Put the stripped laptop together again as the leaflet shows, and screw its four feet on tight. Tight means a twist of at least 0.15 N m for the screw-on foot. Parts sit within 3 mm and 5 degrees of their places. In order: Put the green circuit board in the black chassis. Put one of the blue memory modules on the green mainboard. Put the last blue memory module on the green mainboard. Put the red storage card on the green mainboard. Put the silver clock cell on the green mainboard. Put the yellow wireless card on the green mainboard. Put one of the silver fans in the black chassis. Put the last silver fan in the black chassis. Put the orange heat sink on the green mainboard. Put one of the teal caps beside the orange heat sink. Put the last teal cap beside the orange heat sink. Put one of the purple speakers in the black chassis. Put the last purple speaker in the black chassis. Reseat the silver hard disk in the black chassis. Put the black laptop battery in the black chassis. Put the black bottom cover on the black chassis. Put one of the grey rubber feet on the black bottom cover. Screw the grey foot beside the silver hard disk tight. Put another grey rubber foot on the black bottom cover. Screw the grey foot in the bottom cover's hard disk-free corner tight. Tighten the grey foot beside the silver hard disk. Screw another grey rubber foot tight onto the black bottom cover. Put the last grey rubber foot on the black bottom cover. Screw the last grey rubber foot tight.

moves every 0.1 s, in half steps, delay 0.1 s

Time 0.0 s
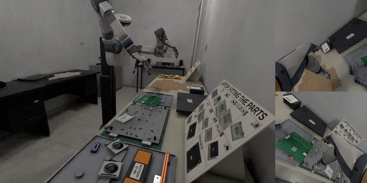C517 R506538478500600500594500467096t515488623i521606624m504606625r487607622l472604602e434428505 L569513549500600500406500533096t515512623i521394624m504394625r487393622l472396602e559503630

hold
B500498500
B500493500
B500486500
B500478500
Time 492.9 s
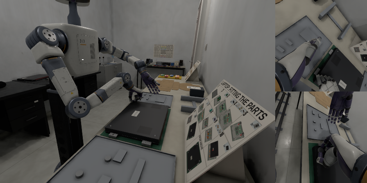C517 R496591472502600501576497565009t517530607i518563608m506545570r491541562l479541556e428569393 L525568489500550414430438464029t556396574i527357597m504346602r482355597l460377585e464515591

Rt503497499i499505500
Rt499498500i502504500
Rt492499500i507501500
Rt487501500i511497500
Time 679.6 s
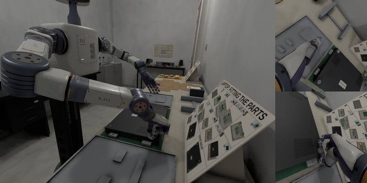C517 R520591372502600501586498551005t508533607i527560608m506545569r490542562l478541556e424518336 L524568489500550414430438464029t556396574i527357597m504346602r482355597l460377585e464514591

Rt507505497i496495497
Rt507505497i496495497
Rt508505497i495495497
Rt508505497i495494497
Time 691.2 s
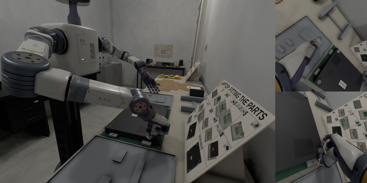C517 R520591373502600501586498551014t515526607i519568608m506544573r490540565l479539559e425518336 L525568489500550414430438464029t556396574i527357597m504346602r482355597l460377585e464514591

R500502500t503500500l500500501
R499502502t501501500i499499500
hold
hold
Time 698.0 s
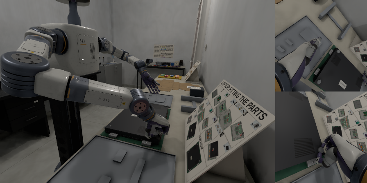C517 R520592373502600501586498551013t519527607i517566608m507545570r490541563l478540556e424518336 L525568489500550414430438464029t556396574i527357597m504346602r482355597l460377585e464514591

Rt489501500i510499500
Rt487503500i512496500
Rt490504500i507495500
Rt497505500i502494500
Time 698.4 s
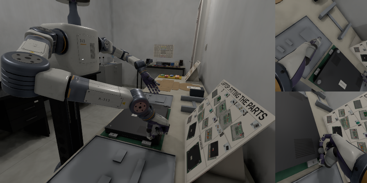C517 R520592373502600501586498551010t506529607i530563608m507545570r490541563l478540556e424518336 L525568489500550414430438464029t556396574i527357597m504346602r482355597l460377585e464514591

Rt503508499i497492499
Rt506509498i495491497
Rt506506499i496494498
Rt506505498
Rt507505498i496496497
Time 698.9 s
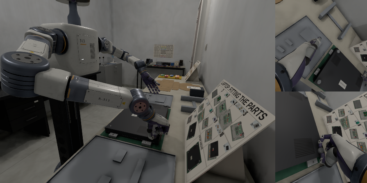C517 R520591372502600501586498551004t507533607i528558608m507545570r490541563l478540556e424518336 L525568489500550414430438464029t556396574i527357597m504346602r482355597l460377585e464514591

Rt508505497i495496497
Rt508504497i494496497
Rt509504497i494495497
Rt509505496i495494496
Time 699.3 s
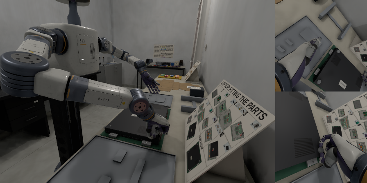C517 R519591372502600501586498551006t511532608i524562609m507545570r490541563l478540556e424518335 L524568489500550414430438464029t556396574i527357597m504346602r482355597l460377585e464514591

hold
Rt506506497
Rt502498500i498500500
Rt502497499i498503500
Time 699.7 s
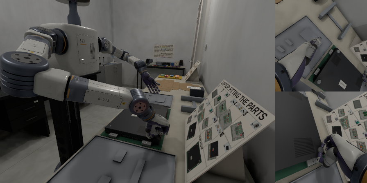C517 R520592372502600501586498551009t518530607i519563608m507545570r490541563l478540556e424518336 L525568489500550414430438464029t556396574i527357597m504346602r482355597l460377585e464514591

Rt501497499i499504500
Rt498498499i503503499
Rt492500500i508500500
Rt487502500i511497500
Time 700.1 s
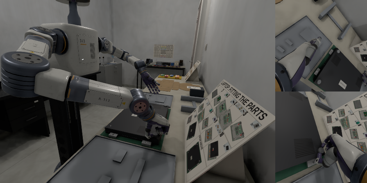C517 R520592373502600501586498551014t517526607i519567608m507545570r490541563l478540556e424518336 L525568489500550414430438464029t556396574i527357597m504346602r482355597l460377585e464514591

Rt488503500i510496500
Rt494505500i505495500
Rt501507499i499493498
Rt505509498i495491497
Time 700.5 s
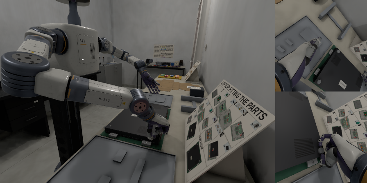C517 R520592373502600501586498551008t505530607i530562608m507545570r490541563l478540556e424518336 L525568489500550414430438464029t556396574i527357597m504346602r482355597l460377585e464514591

Rt506507499
Rt506506499
Rt506505498i496495498
Rt507505497i495496497
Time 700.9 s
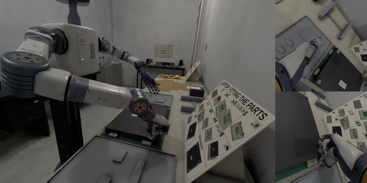C517 R520591372502600501586498551004t508533607i528559608m507545570r490541563l478540556e424518336 L525568489500550414430438464029t556396574i527357597m504346602r482355597l460377585e464514591

Rt508505497i494496497
Rt509504497i494495497
Rt509505497i495494497
Rt508505497i496493497
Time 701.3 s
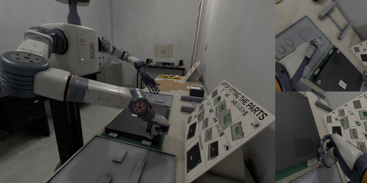C517 R519591372502600501586497551007t513532608i522563609m507545570r490541563l478540556e424518335 L524568489500550414430438464029t556396574i527357597m504346602r482355597l460377585e464514591

Rt506506496
Rt503499499i498500500
Rt502498499i499502500
Rt501497499i499504500
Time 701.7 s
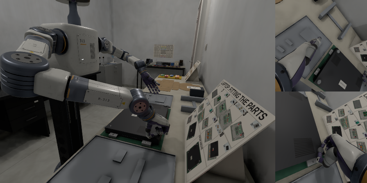C517 R520591372502600501586497551010t518529608i518563609m507545570r490541563l478540556e424518336 L525568489500550414430438464029t556396574i527357597m504346602r482355597l460377585e464514591

Rt499498499i501503499
Rt494499500i506502500
Rt489501500i511498500
Rt487503500i512496500
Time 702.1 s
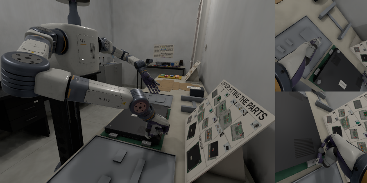C517 R520592373502600501586498551014t515527607i521567608m507545570r490541563l478540556e424518336 L525568489500550414430438464029t556396574i527357597m504346602r482355597l460377585e464514591

Rt491504500i506495500
Rt498506500i500494499
Rt504508499i496492498
Rt506509498i495491497
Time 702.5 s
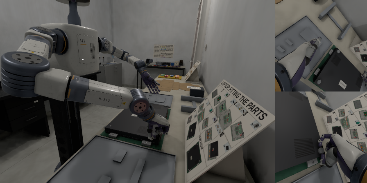C517 R520592373502600501586498551006t505532607i529560608m507545570r490541563l478540556e424518336 L525568489500550414430438464029t556396574i527357597m504346602r482355597l460377585e464514591

Rt506506498i496494498
Rt506505498i496495498
Rt507505498i496496497
Rt508505497i496496497
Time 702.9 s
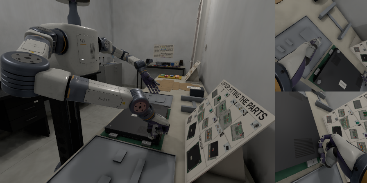C517 R520591373502600501586498551004t507533607i527559608m507545570r490541563l478540556e424518336 L525568489500550414430438464029t556396574i527357597m504346602r482355597l460377585e464514591

Rt509505497i495495497
Rt509505497i495495497
Rt509505496i495494496
hold
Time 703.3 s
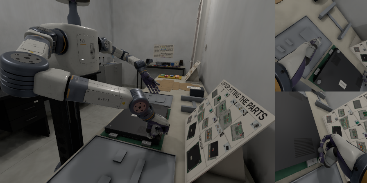C517 R519591372502600501586497551007t514531608i522563609m507545570r490541563l478540556e424518335 L524568489500550414430438464029t556396574i527357597m504346602r482355597l460377585e464514591

Rt506506497i498493497
Rt503498499i499501500
Rt502497499i499504500
Rt500497499
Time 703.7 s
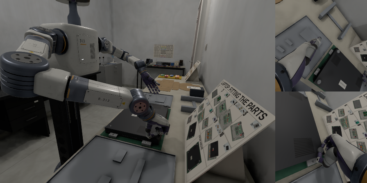C517 R520592372502600501586498551010t519529607i518564608m507545570r490541563l478540556e424518336 L525568489500550414430438464029t556396574i527357597m504346602r482355597l460377585e464514591

Rt496499500i503502500
Rt490500500i509499500
Rt487502500i512496500
Rt489504500i509495500
